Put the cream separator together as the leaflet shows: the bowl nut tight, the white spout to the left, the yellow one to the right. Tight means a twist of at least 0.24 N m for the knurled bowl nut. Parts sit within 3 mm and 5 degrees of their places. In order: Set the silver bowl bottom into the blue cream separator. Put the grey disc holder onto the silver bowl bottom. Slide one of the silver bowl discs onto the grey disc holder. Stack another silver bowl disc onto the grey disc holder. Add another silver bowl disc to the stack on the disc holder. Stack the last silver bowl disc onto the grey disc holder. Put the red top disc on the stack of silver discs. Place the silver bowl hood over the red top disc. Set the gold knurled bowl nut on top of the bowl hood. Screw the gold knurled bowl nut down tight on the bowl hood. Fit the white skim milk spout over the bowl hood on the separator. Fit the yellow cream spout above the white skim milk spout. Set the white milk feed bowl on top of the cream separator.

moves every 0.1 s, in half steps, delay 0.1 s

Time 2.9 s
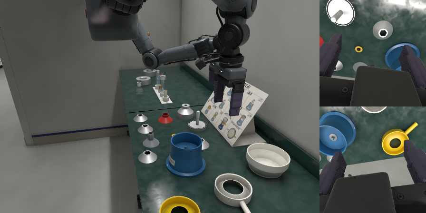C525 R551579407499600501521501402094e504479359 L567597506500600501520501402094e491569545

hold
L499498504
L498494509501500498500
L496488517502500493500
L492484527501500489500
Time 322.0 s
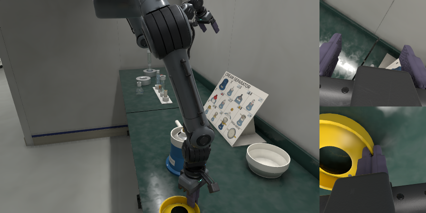C525 R526661390500600499574501567004e504519377 L580543618554575538558499418094e476550603

R500470498
R500460498
R500450502
R501442506500502500500
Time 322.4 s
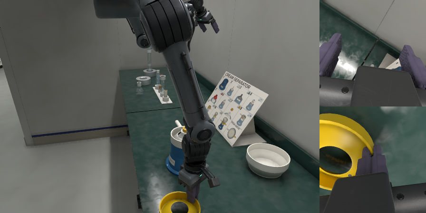C525 R526654390500600499574501567004e503514374 L580543618554575538558499418094e476550603

R504440509500506502500
R506440515500510502500
R509440520500512500500
R510442522500512500500
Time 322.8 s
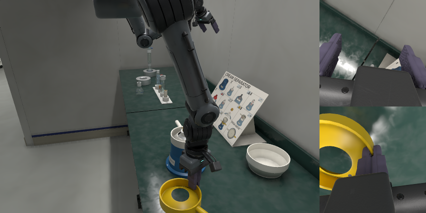C525 R527641392499600499577501564004e503503369 L580543618554575538558499418094e476550603

R511442526502512500500
R509440527500512500500
R508440525500512502500
R510442524500512502500
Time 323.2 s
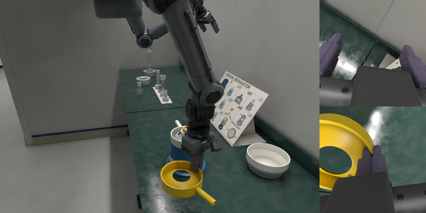C525 R529628397500600499583501556004e502493367 L580543618554575538558499418094e476550603

R511446526500512500500
R512450530500512500500
R511460536500512500500
R512470540500512500500
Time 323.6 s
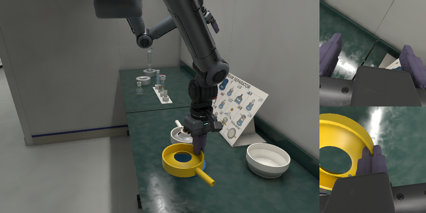C525 R531615404499600499588501548004e501487365 L580543618554575538558499418094e476550603

R511480549500514502500
R511488557500514500500
R512494563500514500500
R512496563500514500500
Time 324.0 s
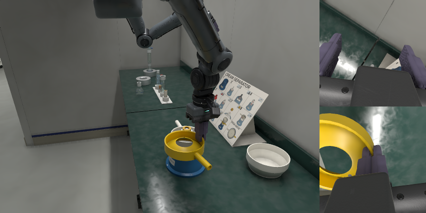C525 R534610416500600499593501538004e504492367 L580543618554575538558499418094e476550603

R514496562500514500500
R512498563500514502500
R515500564500514502500
R514500562498514500500
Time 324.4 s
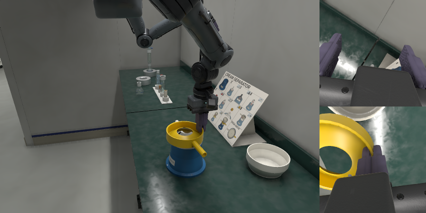C525 R537610428499600500596501529004e508500370 L580543618554575538558499419094e476550603

R512500563498514500500e536544534
R513498565500512500500
R515500560500512500500
R513508552500514500500
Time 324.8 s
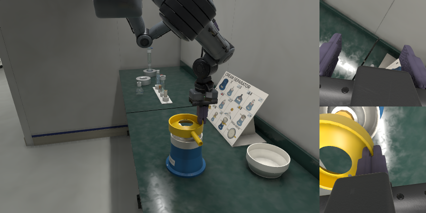C525 R540609442499600500598501518004e516510378 L580543618554575538558499419094e476550603

R509518537
R505528521500504500500
R500532508
R499530502
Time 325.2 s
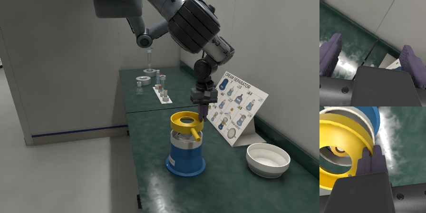C525 R543613451499600500599501511004e519518384 L580543618554575538558499419094e476550603

R500524498
R500516498
hold
hold
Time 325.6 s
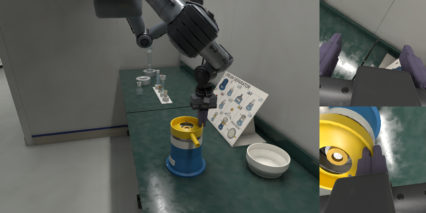C525 R542619451499600500599501511004e519520385 L580543618554575538558499418094e476550603

hold
R502500500
R502504500
R502506500
R500506500
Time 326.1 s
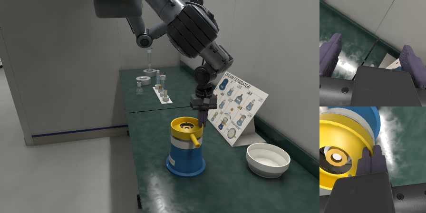C525 R543619451499600500599501511004e519520386 L580543618554575538558499418094e476550603

hold
R500504500
R500504502
R499504502
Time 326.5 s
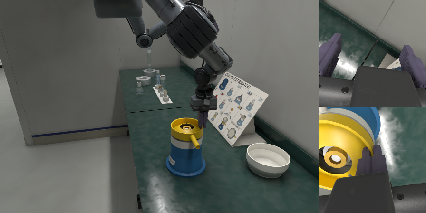C525 R543621451499600500599501511004e519520386 L580543618554575538558499418094e476550603

hold
R500502498
R500504498
hold
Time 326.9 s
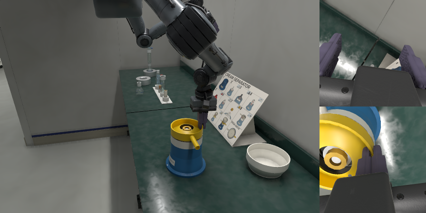C525 R543621451499600500599501511004e518521386 L580543618554575538558499418094e476550603

R500502500
R500502500
R500502500
R500502500
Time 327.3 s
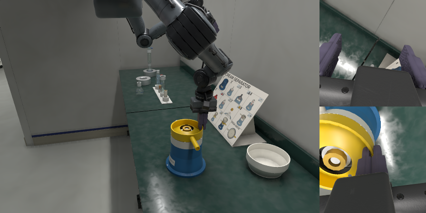C525 R542622451499600500599501511004e518521386 L580543618554575538558499418094e476550603

R500502500
R500502500
R502502500
hold
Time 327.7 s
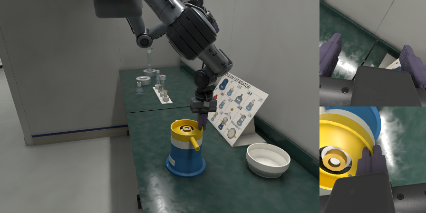C525 R543623451499600499599501511004e518521386 L580543618554575538558499418094e476550603

R500500500500500500500
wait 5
R500500500500500500515
R500500500500500500508
hold
hold
hold
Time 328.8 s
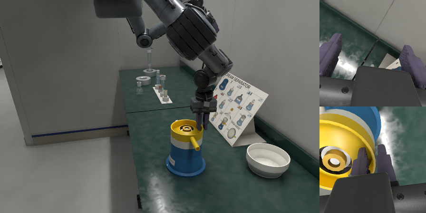C525 R543623451499600499599501511019e519521387 L580543618554575538558499418094e476550603

hold
hold
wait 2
R500492500
R500482500
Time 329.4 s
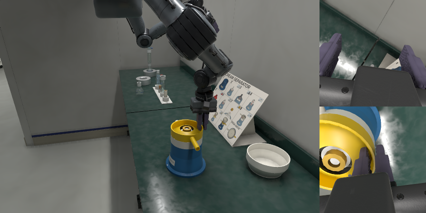C525 R543622451499600499599501511012e519521387 L580543618554575538558499418094e476550603

R502470500
R504462499500500500504
R512460499
R524466496500502500500
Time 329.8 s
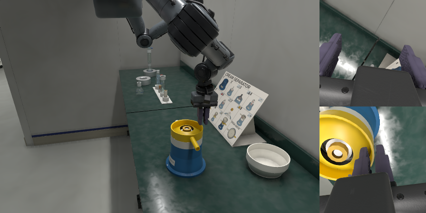C525 R544614451499600499599501511012e520518385 L580543618554575538558499418094e476550603

R543484491500504500500
R557502489500506500500
R561510488500506500500
R563510488500506500500
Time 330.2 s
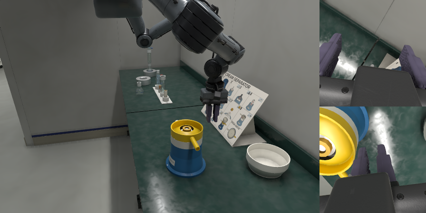C525 R555613449499600499600501507016e523517387 L580543618554575538558499418094e476550603

R565514487500506500500
R563518488500506500500
R559524489500506500500
R558530491500506500504
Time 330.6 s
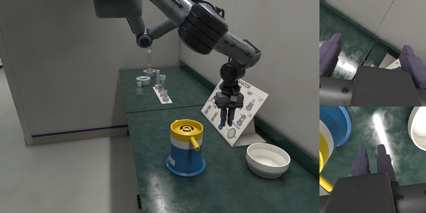C525 R567616446499600500600502503016e526519390 L580543618554575538558499419094e476550603

R558534491500506500500
R558536491500506498500
R556536492500506498500
R551538491500506500497
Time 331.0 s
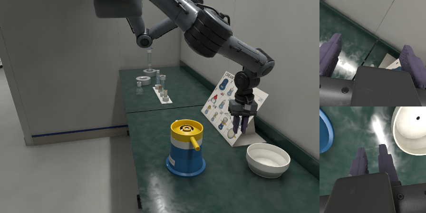C525 R581624444499600500600501498020e530522397 L580543618554575538558499419094e476550603

R547542492
R541544491500504498500
R526546495
R514544497
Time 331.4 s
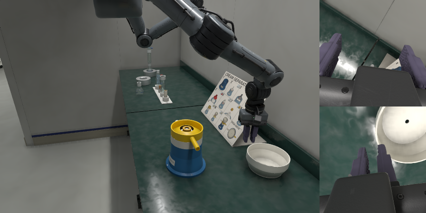C525 R590634442498600500600502495017e535526407 L580543618554575538558499419094e476550603

R506540499
R502534500
R500524500
R500514500
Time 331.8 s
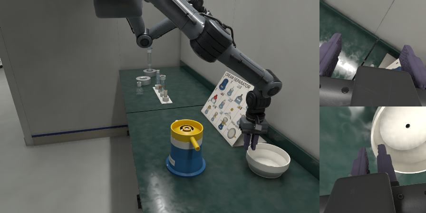C525 R591642442499600500600501495017e536529414 L580543618554575538558499418094e476550603

hold
hold
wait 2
R500502500
R500506500
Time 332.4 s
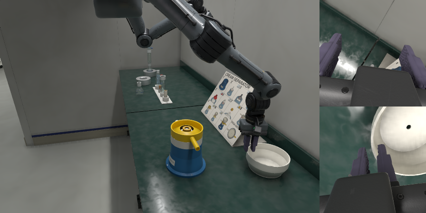C525 R591643442499600500600501495017e536530415 L580543618554575538558499418094e476550603

R500508500
R500510500
R500510500
R500512500
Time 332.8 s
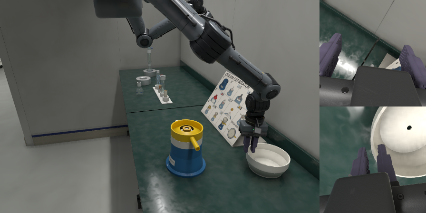C525 R591645442499600500600501495017e537531417 L580543618554575538558499418094e476550603

R500512500
R500510500
R502510500
R500512500
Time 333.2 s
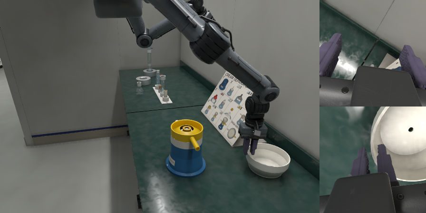C525 R591647442499600500600501495017e537532418 L580543618554575538558499418094e476550603

R500510500
R500510498
R502510500
R500510500
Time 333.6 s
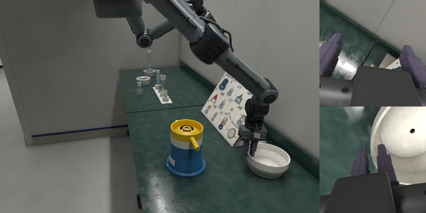C525 R591650442499600500600501495017e537532421 L580543618554575538558499418094e476550603

R500508500
R498506500
R500504500
R500502500
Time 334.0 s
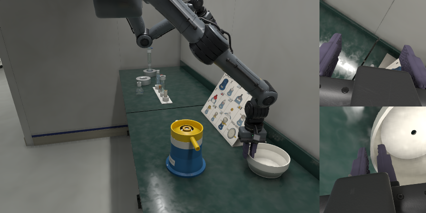C525 R591652442499600500600501495017e537533423 L580543618554575538558499418094e476550603

hold
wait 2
R500500500500500500482
hold
hold
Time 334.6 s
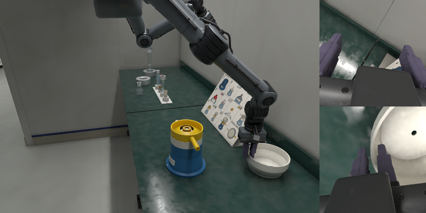C525 R591652442499600500600501495017e537533423 L580543618554575538558499418094e476550603

hold
hold
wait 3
R500498500
R500496500
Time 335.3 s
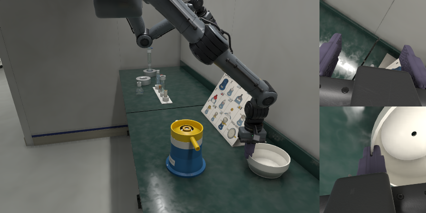C525 R591652442499600500600501495002e537533423 L580543618554575538558499418094e476550603

R502492500
R502488500
R502484500
R502480500
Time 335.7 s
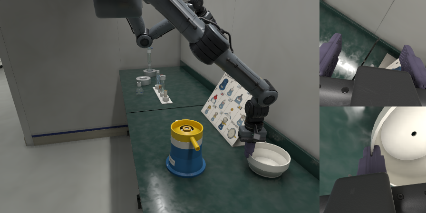C525 R591650442499600500600501495002e537533422 L580543618554575538558499418094e476550603

R502482500
R500484498
R498488500
R500490500
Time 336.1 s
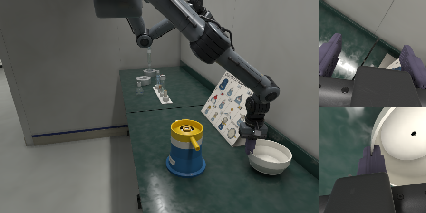C525 R591647442499600500600501495002e537531418 L580543618554575538558499418094e476550603

R502492500
R502494500
hold
hold
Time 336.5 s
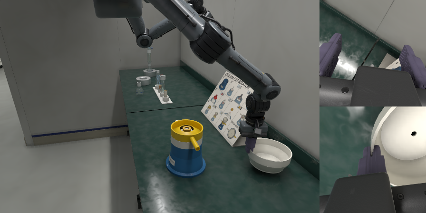C525 R591645442499600500600501495002e536531416 L580543618554575538558499418094e476550603

hold
R500494500
R500486500
R501476498
R502466500
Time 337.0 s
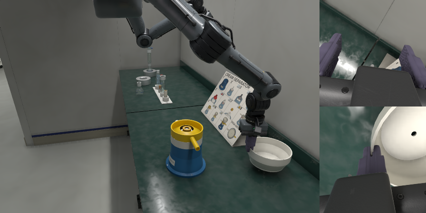C525 R591643442499600500600501495002e536530415 L580543618554575538558499418094e476550603

R496456501
R489450499
R482450501e491476457
R476452502
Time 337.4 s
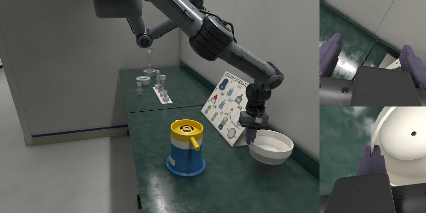C525 R590633441499600500600501495002e535527408 L580543618554575538558499418094e476550603

R472452503
R472452503
R474452503
R476450502
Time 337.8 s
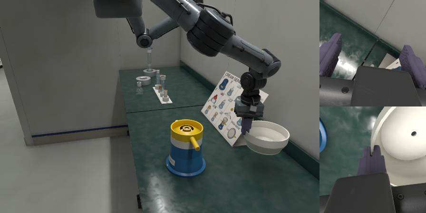C525 R584622442499600500600501495002e532522399 L580543618554575538558499418094e476550603

R476450504
R476452504
R474454503
R474454503e496472476
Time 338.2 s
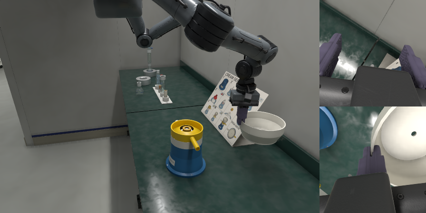C525 R578611443499600500600501495002e530518393 L580543618554575538558499418094e476550603

R472458503e500464477
R470464504e500464477
R464470503
R460476504e491478480
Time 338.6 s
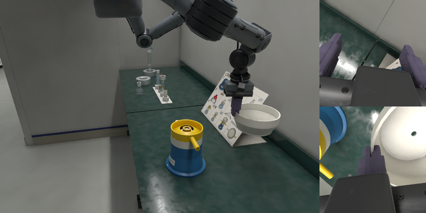C525 R571602444499600500600501495002e529511388 L580543618554575538558499418094e476550603

R454482506
R450488507
R446496506
R446498506
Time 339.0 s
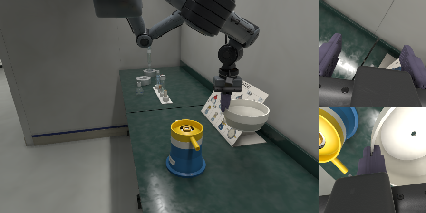C525 R560599445499600500600501495002e527508384 L580543618554575538558499418094e476550603

R444500506
R444502506
R446502506
R448500505
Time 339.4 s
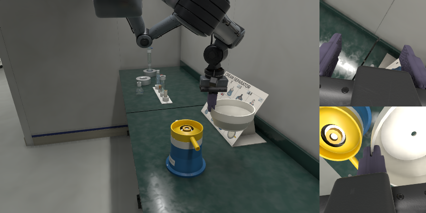C525 R547599446499600500600501495002e522507380 L580543618554575538558499418094e476550603

R446500508
R446500508
R448500507
R450498507
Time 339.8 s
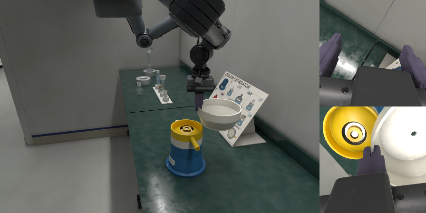C525 R536599448499600500600501495002e520508379 L580543618554575538558499418094e476550603

R448498507
R446498506
R446500506
R446502506
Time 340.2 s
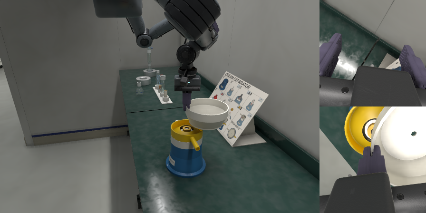C525 R524599449499600500600501495002e517509378 L580543618554575538558499418094e476550603

R446500506
R448498505
R452498506
R458502507
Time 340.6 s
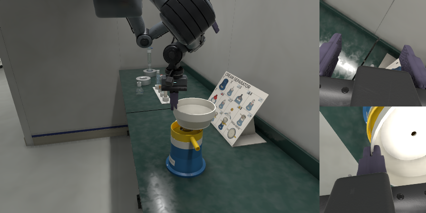C525 R512599451499600500600501495002e515511378 L580543618554575538558499418094e476550603

R472508503e499506502
R485512500
R498512499
R500510500
